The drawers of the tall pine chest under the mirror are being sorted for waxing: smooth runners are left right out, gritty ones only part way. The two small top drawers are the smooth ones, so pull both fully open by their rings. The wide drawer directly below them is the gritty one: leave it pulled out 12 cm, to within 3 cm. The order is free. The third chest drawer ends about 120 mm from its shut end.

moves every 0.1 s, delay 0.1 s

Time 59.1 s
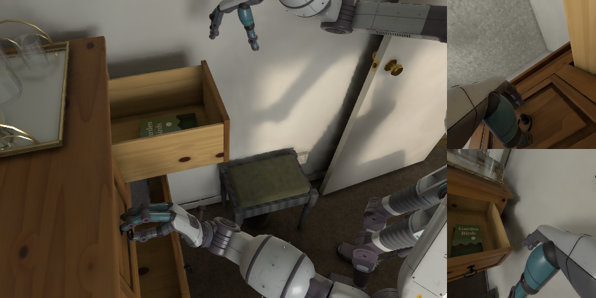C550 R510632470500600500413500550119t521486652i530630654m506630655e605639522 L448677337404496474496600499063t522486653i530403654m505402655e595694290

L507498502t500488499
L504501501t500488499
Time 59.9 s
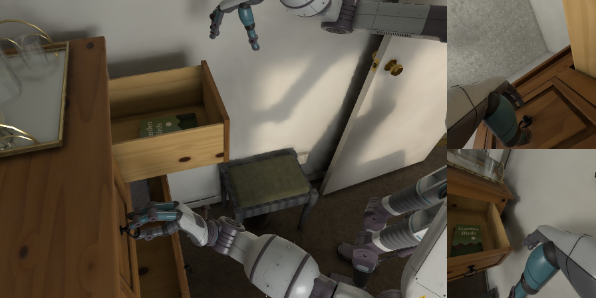C550 R510631470500600500413500550119t521486652i530630654m506630655e605639522 L451677338404495473495600499058t521481653i530403654m505402655e597694289

Lt500498500i500502500m501502500
Lt500495500i500505500m501505500
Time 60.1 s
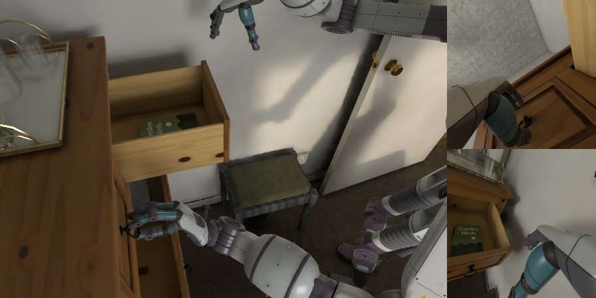C550 R510631470500600500413500550119t521486652i530630654m506630655e605639522 L451677338404495473495600499058t521481653i530403654m505402655e597694289

Lm500505500
Lt500496500i500505500m500505500
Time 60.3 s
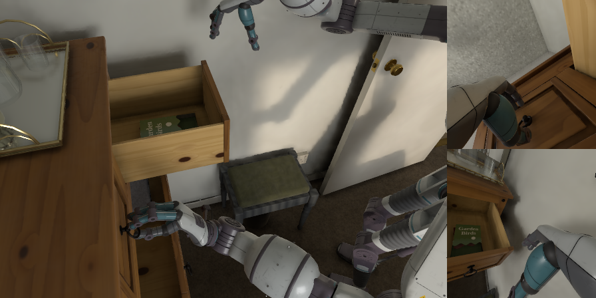C550 R510632470500600500413500550119t521486652i530630654m506630655e605639522 L451677338404495473495600499053t521479653i530406655m506405655e597694289

Lt500496500i500505500m500505500
Li500505500m500505500
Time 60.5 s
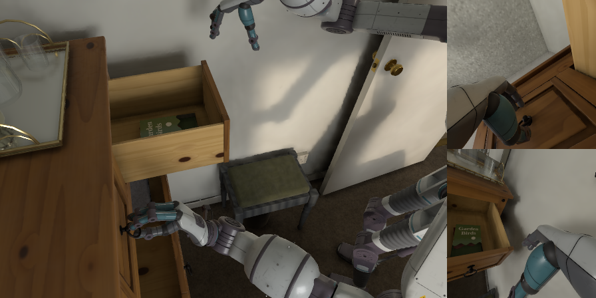C550 R510631470500600500413500550119t521486652i530630654m506630655e605639522 L451677338404495473495600499048t522477653i530409655m506408655e597694289

Lt500496500i500505500m500505500
Lt500496500i500505500m500505500
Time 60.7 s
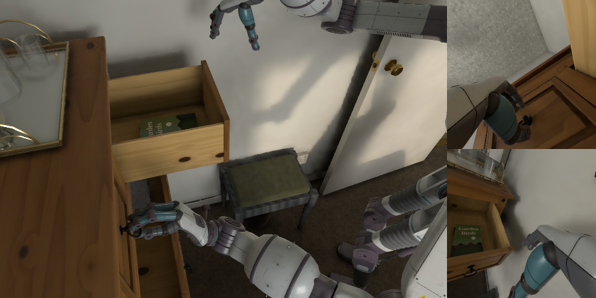C550 R510631470500600500413500550119t521486652i530630654m506630655e605639522 L451677338404495473495600499042t522474653i530412655m506412655e597694289

Lt500496500i500505500m500505500
Lt500496500i500505500m500505500
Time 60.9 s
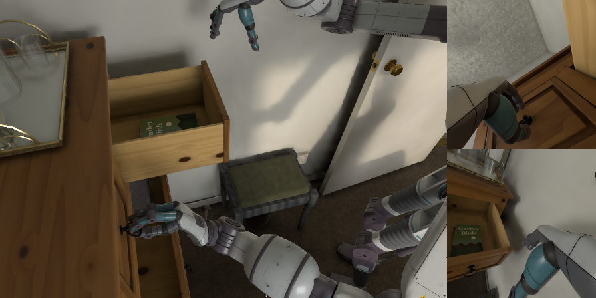C550 R510631470500600500413500550119t521486652i530630654m506630655e605639522 L451677338404495473495600499037t522472653i529415655m506415655e597694289

Lt500496500i500505500m500505500
Lt500496500i500505500m500505500
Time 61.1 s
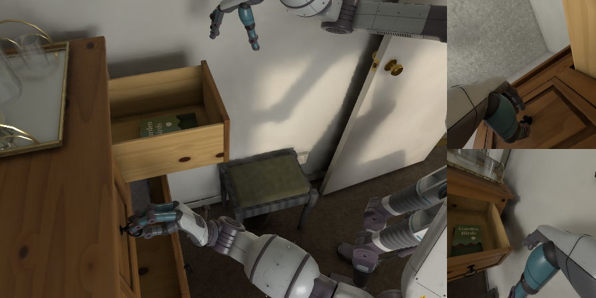C550 R510631470500600500413500550119t521486652i530630654m506630655e605639522 L451677338404495473495600499032t522470653i529418655m506418655e597694289

Lt500495500i500505500m500505500
Lt500495500i500505500m500505500
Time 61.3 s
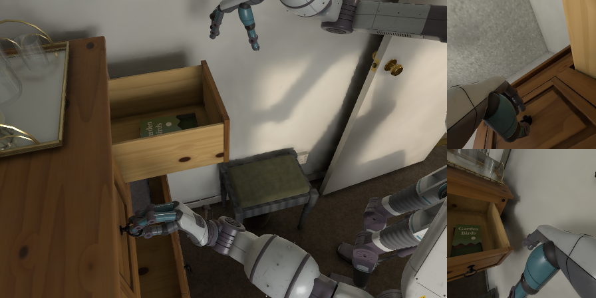C550 R510631470500600500413500550119t521486652i530630654m506630655e605639522 L451677338404495473495600499026t522468653i529421655m506421655e597694289

Lt499495500i500505500m500505500
Lt499495500i500505500m500505500
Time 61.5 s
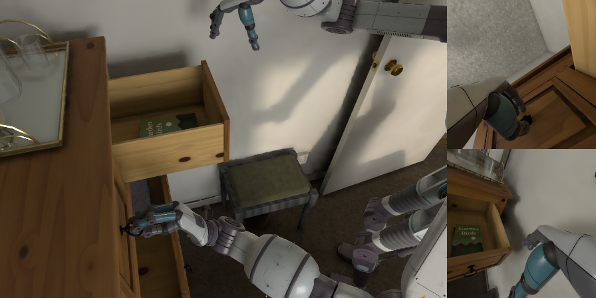C550 R510631470500600500413500550119t521486652i530630654m506630655e605639522 L451677338404495473495600499020t522465653i529424655m506424655e597694289

Lt500495500i500505500m500505500
Lt500495500i500505500m500505500
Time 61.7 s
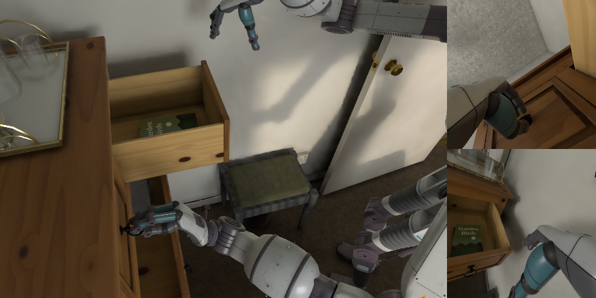C550 R510631470500600500413500550119t521486652i530630654m506630655e605639522 L451677338404495473495600499014t521462653i529427655m506427655e597694289

Lt500495500i500506500m500505500
Lt500495500i500506500m500505500
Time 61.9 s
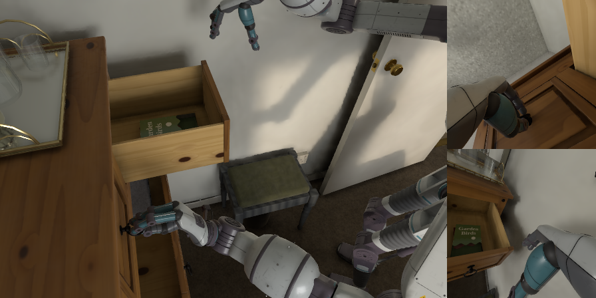C550 R510631470500600500413500550119t521486652i530630654m506630655e605639522 L451677338404495473495600499008t521459653i529430655m506430655e597694289

Lt500495500m500505500
Lt500495500
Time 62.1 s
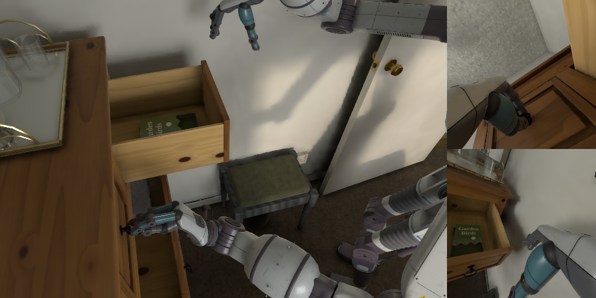C550 R510631470500600500413500550119t521486652i530630654m506630655e605639522 L451677338404495473495600499002t521456653i529434655m506433655e597694289

Lt500499499m500501499
L502501500t501490496i500508497m500505497
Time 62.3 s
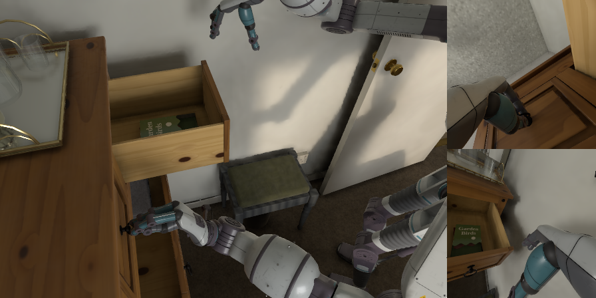C550 R510631470500600500413500550119t521486652i530630654m506630655e605639522 L451677338404495473495600498000t521454654i529435655m506434656e597694289

L504501501t502480492i500514494m500508495
L509500503t503473489i499518491m501511494
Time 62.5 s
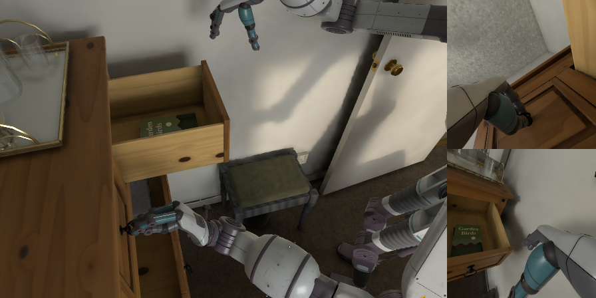C550 R510631470500600500413500550119t521486652i530630654m506630655e605639522 L451677338404495473495600498000t522453652i530437654m506433655e598694289

L514500505t503475490i499517492
L522502507m501511494
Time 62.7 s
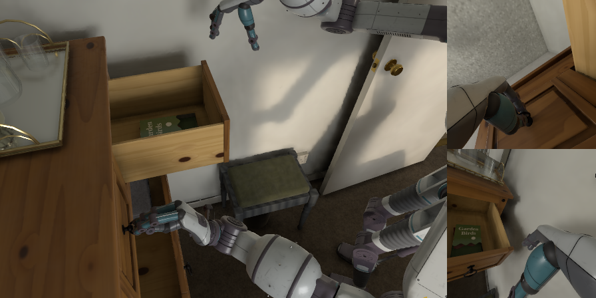C550 R510632470500600500413500550119t521486652i530630654m506630655e605639522 L453677338404495473495600498000t522450652i532438654m506434654e599694289

L528504510t502478491
L534505513e520502491
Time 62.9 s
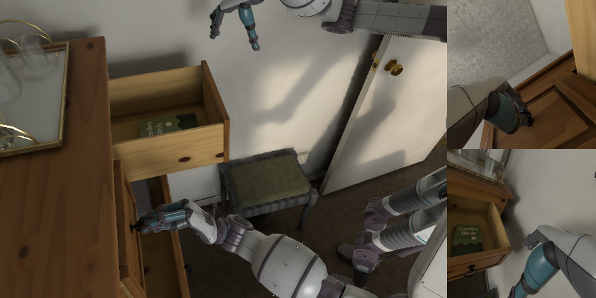C550 R510631470500600500413500550119t521486652i530630654m506630655e605639522 L458677339404494473495600499000t523449652i535438654m506435654e601695287

L539505514
L544506515
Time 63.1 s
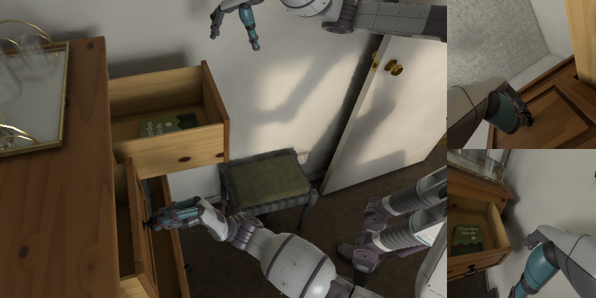C550 R510631470500600500413500550119t521486652i530630654m506630655e605639522 L466677341404494473494600499000t523450652i535439654m506435654e605695285

L548506516e528503489
L550504516
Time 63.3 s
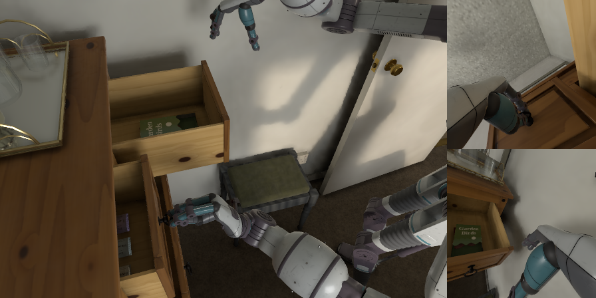C550 R510632470500600500413500550119t521486652i530630654m506630655e605639522 L475677344404494473494600499000t523450652i535438654m506434654e611696283

L549503516
L549503516e528502492
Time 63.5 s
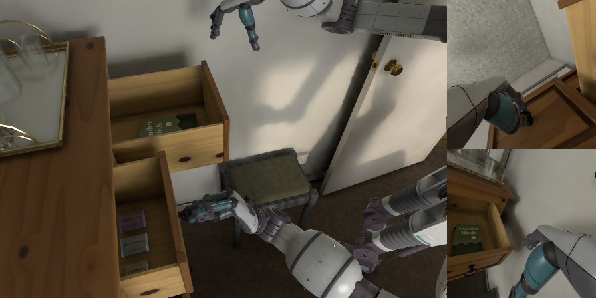C550 R510632470500600500413500550119t521486652i530630654m506630655e605639522 L486677347404494473494600499000t523450652i535438654m506434654e617696281

L548504515t502478491i494518491
L548504516
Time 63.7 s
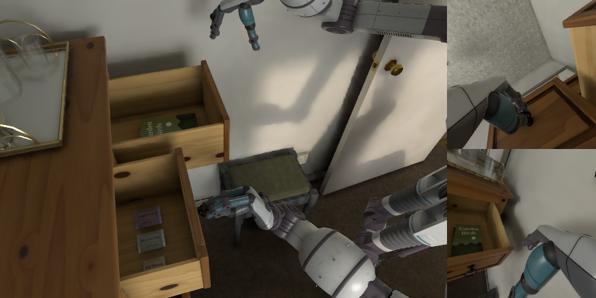C550 R510631470500600500413500550119t521486652i530630654m506630655e605639522 L496677349404494473495600499000t523450652i535438654m506434654e623696279

L547503515e526502496
L546501514t504477490i500517492m501512495
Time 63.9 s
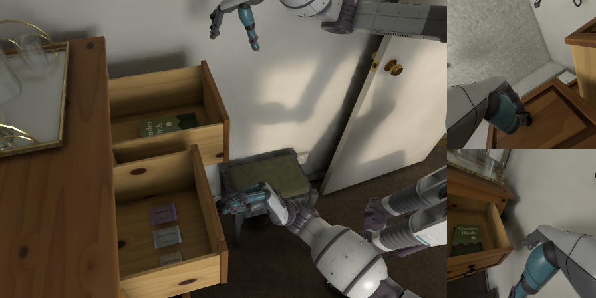C550 R510632470500600500413500550119t521486652i530630654m506630655e605639522 L506677353404495473495600498000t520449651i528438653m505433654e629697278

L542500513
L536500512
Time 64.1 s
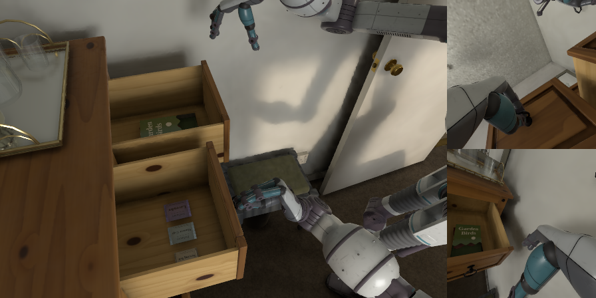C550 R510631470500600500413500550119t521486652i530630654m506630655e605639522 L516677356404495473495600498000t519449651i527438653m505433655e634697277

L529501510e514501500
L523502509
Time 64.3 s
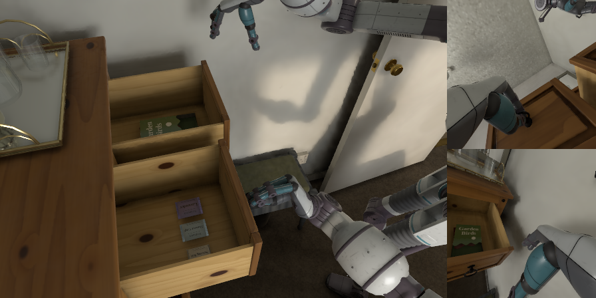C550 R510631470500600500413500550119t521486652i530630654m506630655e605639522 L523677358404495473495600498000t518449651i527438653m505434655e639698277

L517502507
L513501505
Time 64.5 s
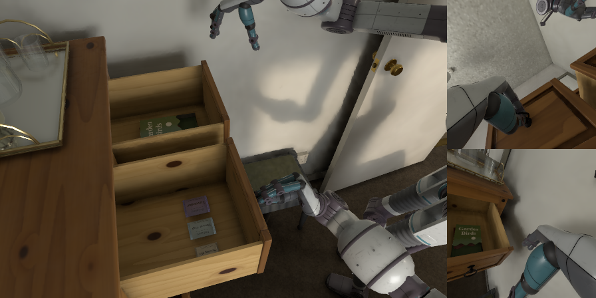C550 R510631470500600500413500550119t521486652i530630654m506630655e605639522 L527677359404495473495600498000t518448651i527438653m505434655e641698277

L509501504
L505502503
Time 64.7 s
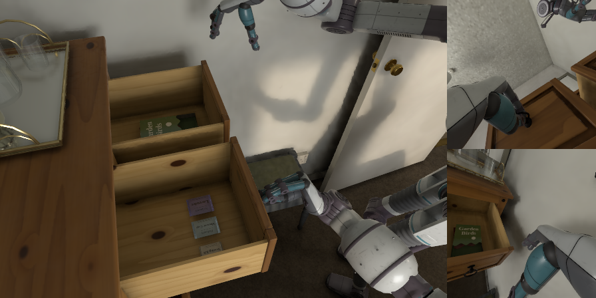C550 R510631470500600500413500550119t521486652i530630654m506630655e605639522 L529677360404495473495600498000t518448651i527438653m505434655e642698277

hold
hold
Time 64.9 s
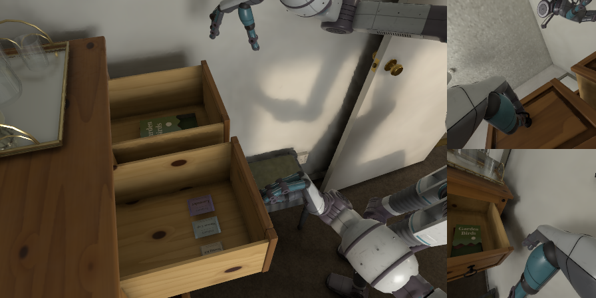C550 R510631470500600500413500550119t521486652i530630654m506630655e605639522 L529677360404495473495600498000t518448651i527438653m505434655e643698277

L503501502
Lt505482493i502514494m501509495
L501501502t502494498i501504498m500503498
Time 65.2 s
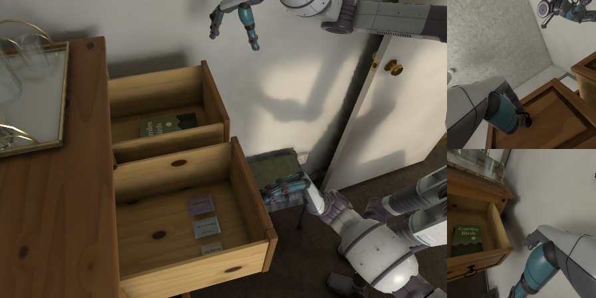C550 R510631470500600500413500550119t521486652i530630654m506630655e605639522 L529677360404494473495600498000t518448651i527438653m505434655e643698277

L500501501t500501500i499500500m500499500
L501502501i499500500
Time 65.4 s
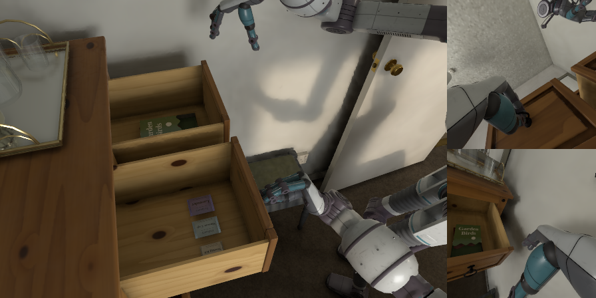C550 R510631470500600500413500550119t521486652i530630654m506630655e605639522 L529677360404495473495600498000t518449651i527437654m505433655e643698277

L503502501t500501500i499500500m500499500
L505502501i500499500
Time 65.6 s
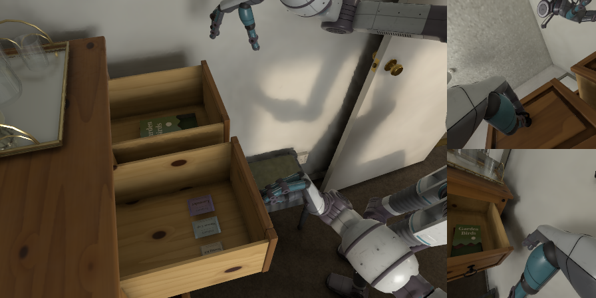C550 R510631470500600500413500550119t521486652i530630654m506630655e605639522 L530677360404495473495600498000t517451651i526436654m505432655e643698277

L507502501t501502499i500497499m500498499
L512501502t502507500i500490500m500492499
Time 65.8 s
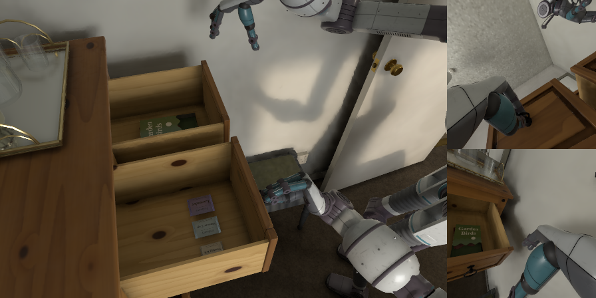C550 R510631470500600500413500550119t521486652i530630654m506630655e605639522 L530678360404495473495600498000t517452652i526435654m505431656e644698277

L516500504t503513501i502483501m501489500
L521500506t504518501i502482499m501487499e510499499
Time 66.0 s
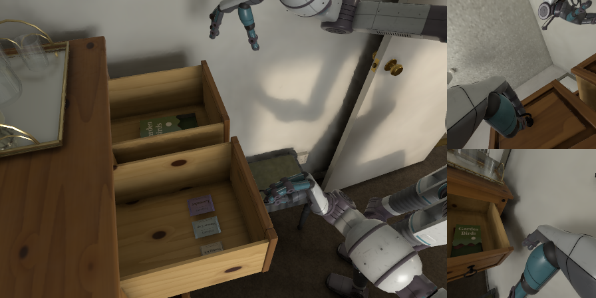C550 R510631470500600500413500550119t521486652i530630654m506630655e605639522 L533678360404495473495600499008t519456651i526429654m505427655e645698277

L524500507t502515501i503487500m501489500
L526500507t501512501i502491500m500490500
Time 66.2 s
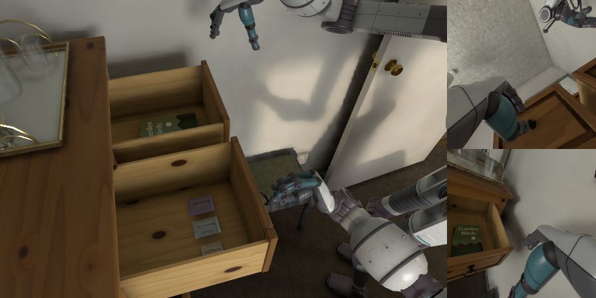C550 R510631470500600500413500550119t521486652i530630654m506630655e605639522 L538678362404495474495600498029t521468653i528417654m506418654e647698276

L526500506t500509501i502492501m500490500
L521500505t500510501i501491501m500490500
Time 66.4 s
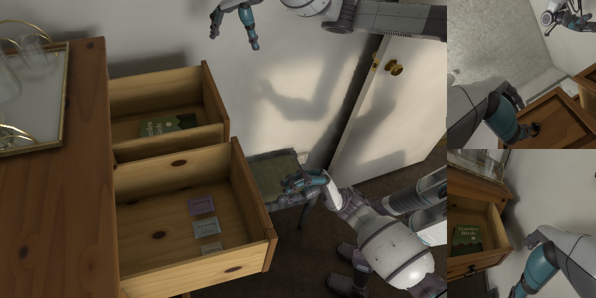C550 R510631470500600500413500550119t521486652i530630654m506630655e605639522 L544678363404495473495600499042t521474653i529412654m506412655e651698277

L515499504t500511500i500490500m500490500
L507499502t500511500i500489500m500489500
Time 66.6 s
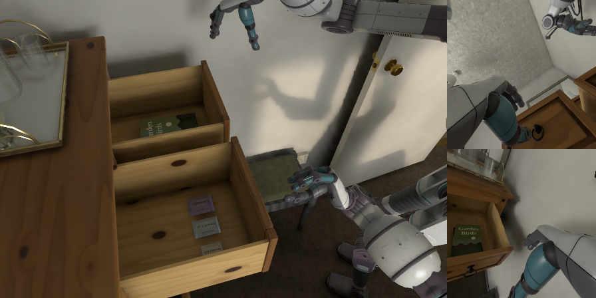C550 R510631470500600500413500550119t521486652i530630654m506630655e605639522 L548677364404495473495600499054t521480654i530406655m506406654e654698277

Lt500512500i500489500m500489500
Lt500512500i500489500m500489500
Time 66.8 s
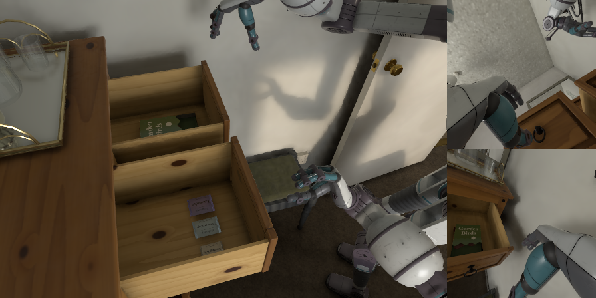C550 R510631470500600500413500550119t521486652i530630654m506630655e605639522 L550677365404495473495600499068t521487654i530399655m506399655e655698277

Lt500512500i500489500m500489500
Lt500511500i500489500m500489500
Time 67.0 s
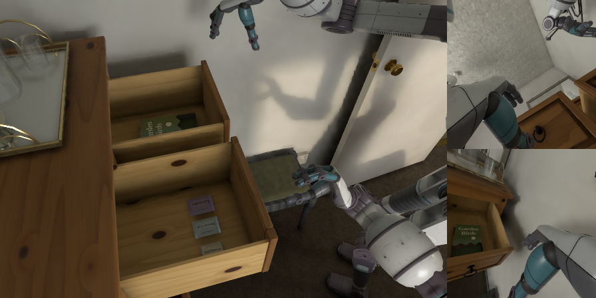C550 R510631470500600500413500550119t521486652i530630654m506630655e605639522 L549677365404495473495600499082t521495654i530392655m506392655e655698277

Lt500511500i500489500m500489500
Lt500511499i500490500m500489500
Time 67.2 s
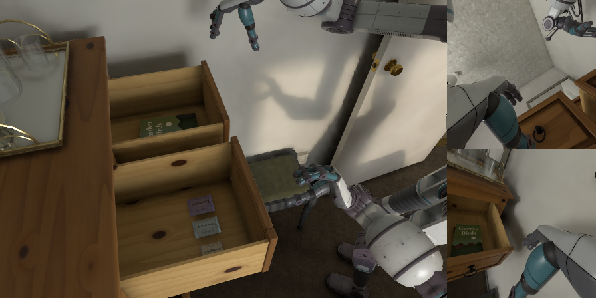C550 R510631470500600500413500550119t521486652i530630654m506630655e605639522 L549677365404495473495600499097t521502654i530385655m506385655e655698277

Lt500510498i500489499m500489500
Li500492499m500490500
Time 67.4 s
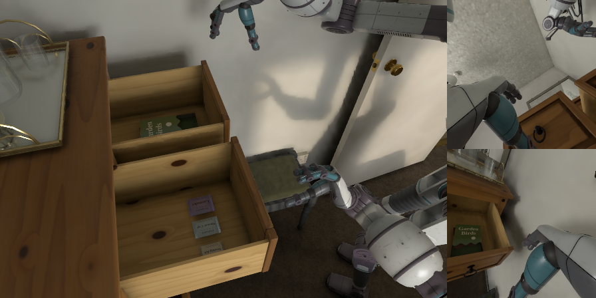C550 R510631470500600500413500550119t521486652i530630654m506630655e605639522 L549677365404495473495600499111t521509653i530378655m506378655e655698277

Li500494499
hold
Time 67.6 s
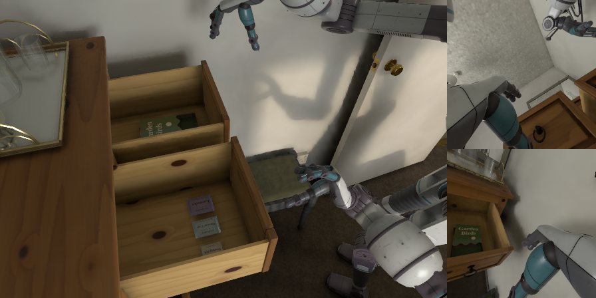C550 R510631470500600500413500550119t521486652i530630654m506630655e605639522 L549677365404495473495600499119t521513652i530372654m506371655e655698277

hold
hold
